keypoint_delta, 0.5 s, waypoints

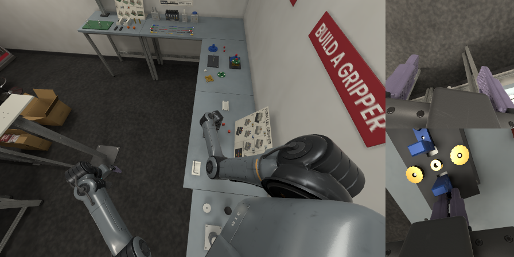R 146 880 445, 1 99 13, 95 3 -31, 8. L -440 735 74, 0 100 0, 64 0 77, 94. Base. Camera 1851, 0 89 45, 100 0 0

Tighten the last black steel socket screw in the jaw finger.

R500500501525498511480501490 L500500501500500500500500500 B500500500
